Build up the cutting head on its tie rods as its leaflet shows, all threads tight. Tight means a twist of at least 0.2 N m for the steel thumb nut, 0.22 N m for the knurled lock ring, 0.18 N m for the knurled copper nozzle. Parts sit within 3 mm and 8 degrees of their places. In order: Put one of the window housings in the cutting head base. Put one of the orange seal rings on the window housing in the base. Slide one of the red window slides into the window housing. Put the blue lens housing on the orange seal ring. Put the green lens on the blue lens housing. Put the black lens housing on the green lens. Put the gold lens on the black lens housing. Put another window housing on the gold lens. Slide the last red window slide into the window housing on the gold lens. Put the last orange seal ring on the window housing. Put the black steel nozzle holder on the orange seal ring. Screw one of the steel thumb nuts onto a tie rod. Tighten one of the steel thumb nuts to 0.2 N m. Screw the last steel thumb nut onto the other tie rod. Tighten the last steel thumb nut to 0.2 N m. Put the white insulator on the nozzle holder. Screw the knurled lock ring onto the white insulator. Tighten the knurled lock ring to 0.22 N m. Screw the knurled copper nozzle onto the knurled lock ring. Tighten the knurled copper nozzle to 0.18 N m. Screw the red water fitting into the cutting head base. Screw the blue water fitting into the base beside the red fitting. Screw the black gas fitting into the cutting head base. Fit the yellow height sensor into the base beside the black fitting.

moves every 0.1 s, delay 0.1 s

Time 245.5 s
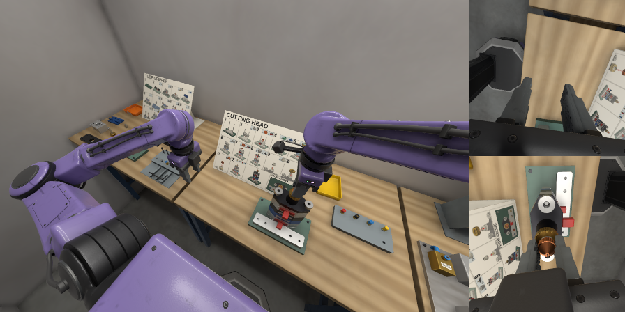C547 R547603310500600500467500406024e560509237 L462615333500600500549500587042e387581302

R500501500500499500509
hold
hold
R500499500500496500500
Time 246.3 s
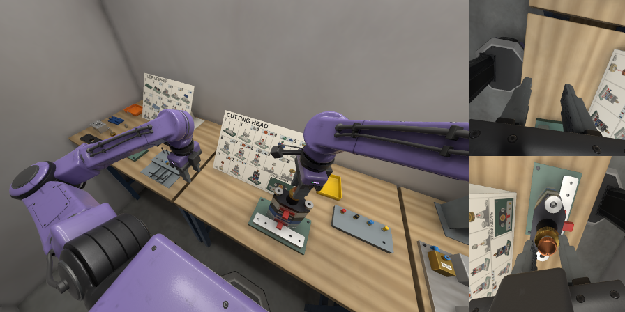C547 R547603310500600500506500400033e566510238 L463615333500600500549500587042e387581302

R501500500500431500500
R500500500500431500500e539516507
R499500499500431500500
R500500499500432500500
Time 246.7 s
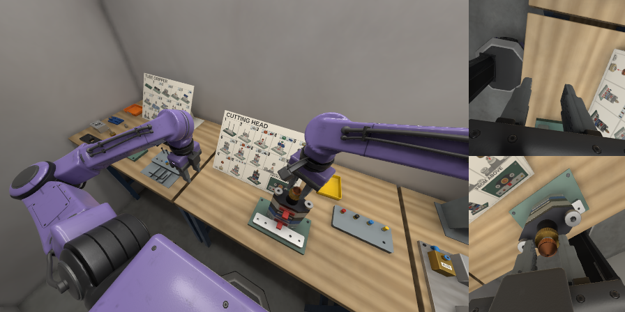C547 R547603310500600500577500436033e580515240 L462614333500600500549500587042e387581302

R501500500500432500500e534522508
R501500500500432500500
R500500500500431500500e531526510
R500500500500431500500
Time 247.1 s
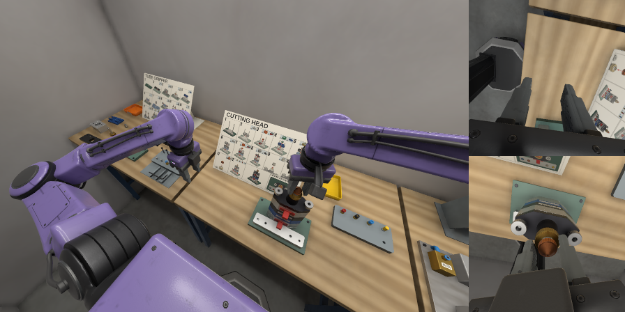C547 R547603310500600500599500511033e590522242 L462614333500600500549500587042e387580302

R500500500500431500500e526528510
R500500500500431500500
R500500500500431500500e521529509
R500500500500431500500
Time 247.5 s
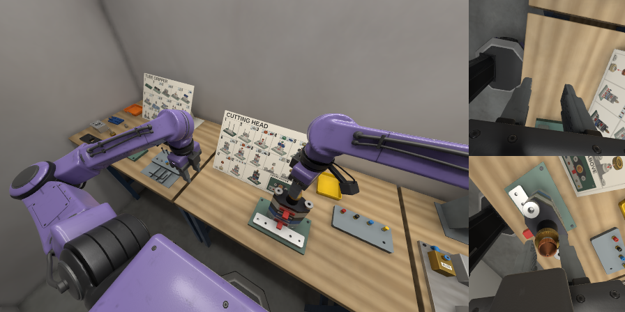C547 R547603310500600500561500579033e599531245 L462615333500600500549500587042e387581302

R500501500500432500500e517530509
R500500500500432500500
R500501500500432500500e514530509
R500500500501431500500
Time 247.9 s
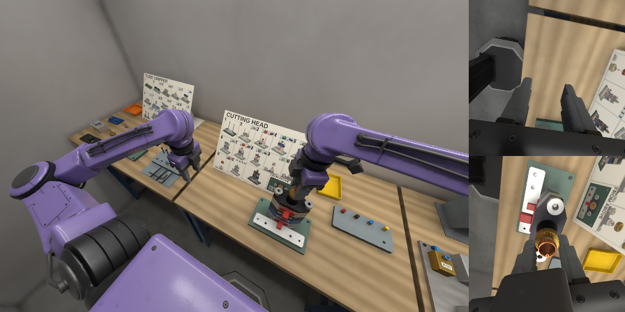C547 R547603310500600500485500599033e604541248 L462614333500600500549500587042e387580302

R500500500500431500500e510529508
R500500499500431500500
R500500500500431500500e507531508
R500500500501431500500
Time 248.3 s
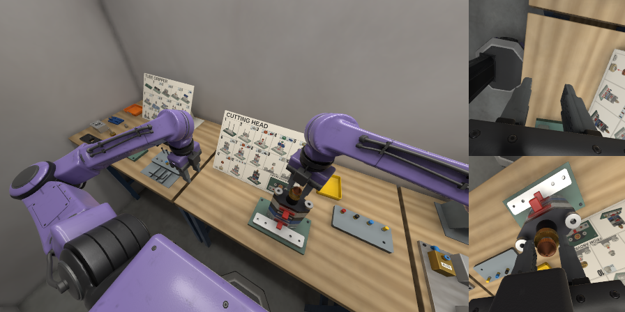C547 R547603310500600500418500557033e607551251 L462615333500600500549500587042e387581302

R500501500501431500500e504531508
R500501499500431500500
R500500500500431500500e501531508
R500500500500432500500
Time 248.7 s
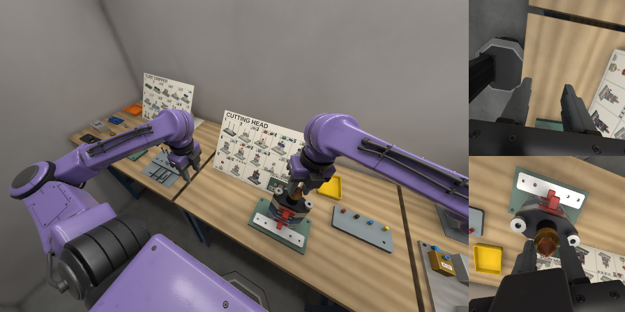C547 R547603310500600500402500480033e608561253 L462614333500600500549500587042e387580302

R500500500500432500500e498532508
R500501500500431499500
R500500500500431500500
R500500500500435500500e495526506
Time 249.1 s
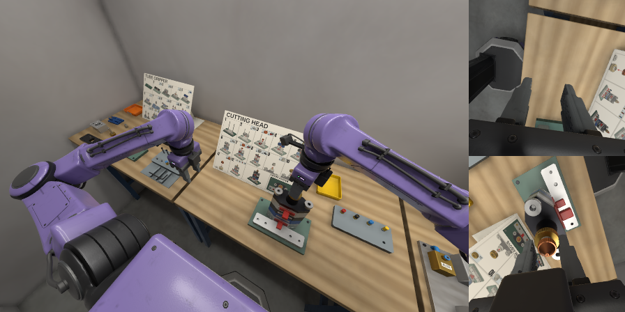C547 R547603310500600500446500416033e607571256 L462615333500600500549500587042e387581302

R500500500500454500500
R500501499500475500500
R500500500
R500500499500499500479
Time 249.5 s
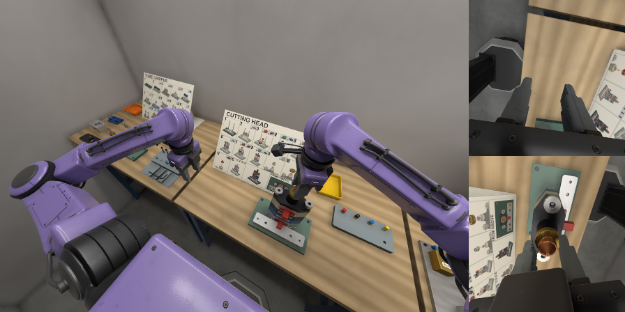C547 R547602310500600500485500401033e606575257 L462614333500600500549500587042e387580302

hold
hold
hold
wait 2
R500500500500523500500
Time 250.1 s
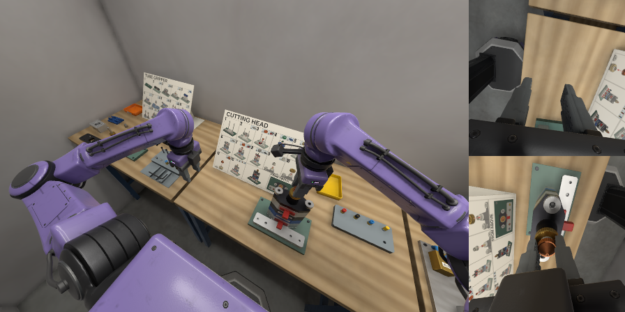C547 R547602310500600500484500401025e606575257 L462614333500600500549500587042e387580302

R500500500500547500500e504481496
R500500500500566500500
R500500500500572500500e504472494
R500500500500573500500
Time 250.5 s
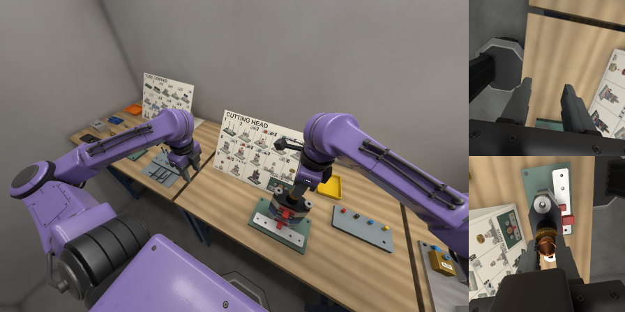C547 R547603310500600500438500422025e608568255 L462614333500600500549500587042e387580302

R500500500500573500500
R500500500499572500500e500467492
R500500499499572500500
R500500499499572500500e497472493
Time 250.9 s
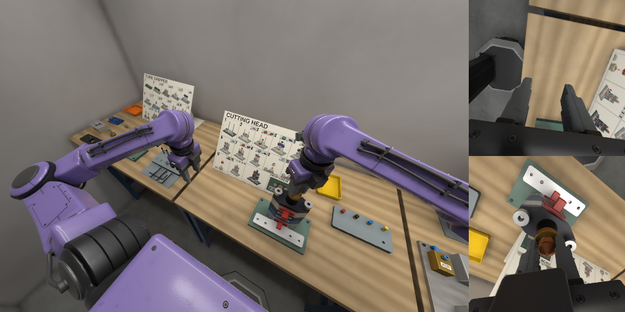C547 R547603310500600500400500495025e608558253 L462615333500600500549500587042e387581302

R499500499500572500500
R499500500500572500500
R499500500500572500500e492469492
R499500500500573500500
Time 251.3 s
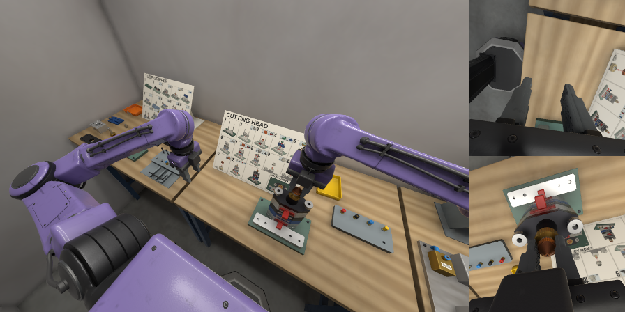C547 R547603310500600500430500571025e606547250 L462615333500600500549500587042e387580302

R499500500500573500500e489472493
R499500500500572500500
R499500500500572500500e486472492
R499500500500572500500
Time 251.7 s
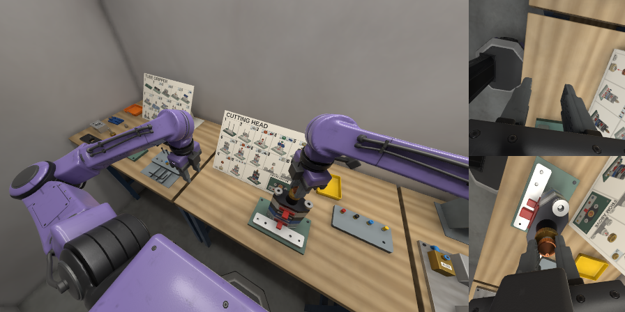C547 R547603310500600500507500600025e602537247 L462615333500600500549500587042e387580302

R499500500500572500500e481471492
R499500500500572500500
R499500500500572500500e477472492
R499500500500572500500
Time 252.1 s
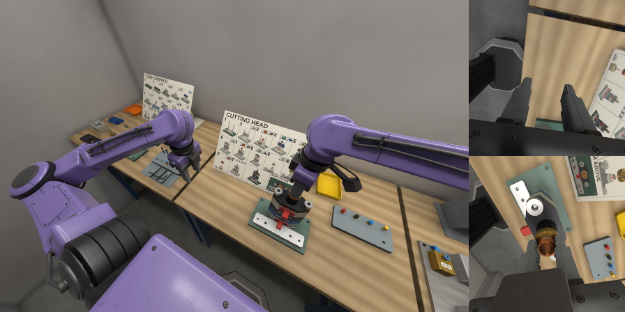C547 R547603310500600500579500561025e595527244 L462615333500600500549500587042e387580302

R499500501500572500500e473474492
R499500501500572500500
R499500501500572500500
R500500501500572500500e466478491
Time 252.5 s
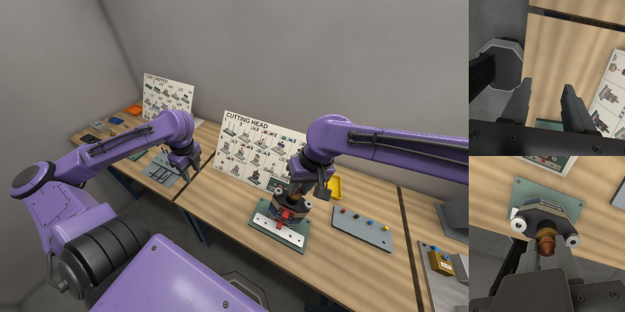C547 R547604310500600500598500481025e585518242 L462615333500600500549500587042e387581302

R500500501500572500500
R500500501500572500500
R500500500500572500500e460484492
R500500500500573499500
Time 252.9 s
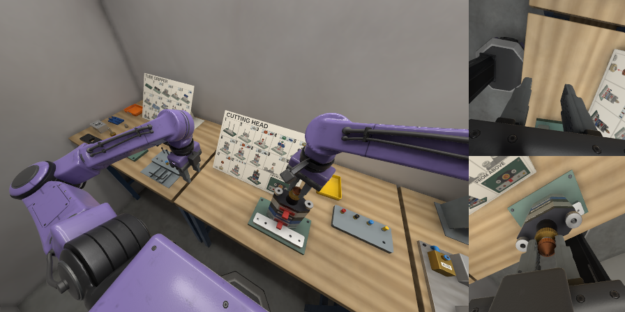C547 R547603310499600500551500414025e573512239 L462615333500600500549500587042e387580302

R500500500500569499500e462490494
R500500501500550499500
hold
R501500500500509500500
